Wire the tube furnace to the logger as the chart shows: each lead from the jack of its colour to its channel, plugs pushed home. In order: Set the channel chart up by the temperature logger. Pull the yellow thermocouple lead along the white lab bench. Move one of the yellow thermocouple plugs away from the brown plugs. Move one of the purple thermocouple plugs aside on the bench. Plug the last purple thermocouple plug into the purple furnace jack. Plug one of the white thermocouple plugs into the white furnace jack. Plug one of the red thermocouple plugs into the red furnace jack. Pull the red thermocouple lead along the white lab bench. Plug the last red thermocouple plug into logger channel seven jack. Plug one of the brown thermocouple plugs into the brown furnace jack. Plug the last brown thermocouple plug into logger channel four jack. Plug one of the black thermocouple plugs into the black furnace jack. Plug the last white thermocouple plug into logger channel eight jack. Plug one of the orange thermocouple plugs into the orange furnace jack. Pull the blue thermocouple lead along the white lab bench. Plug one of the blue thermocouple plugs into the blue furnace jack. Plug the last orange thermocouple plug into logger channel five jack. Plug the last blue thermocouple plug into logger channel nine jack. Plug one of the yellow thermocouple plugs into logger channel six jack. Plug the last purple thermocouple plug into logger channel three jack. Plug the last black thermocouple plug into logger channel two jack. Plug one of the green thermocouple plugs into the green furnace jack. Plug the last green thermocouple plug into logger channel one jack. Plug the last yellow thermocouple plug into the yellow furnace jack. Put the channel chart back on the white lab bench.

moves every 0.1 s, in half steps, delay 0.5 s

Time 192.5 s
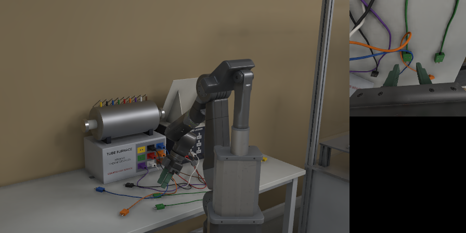C515 R485683640453587484533500405039e535563590

R452442443500460500500
R426474425500452500500
R411504419500452500500
R403524416500452500500
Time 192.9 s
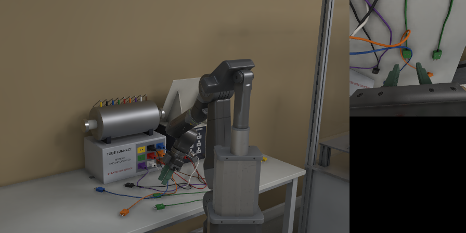C515 R487675640453586483534500406039e539562583

R403532416499452502500
R414540421499456502500
R429546431499462502500
R451550448499472502500
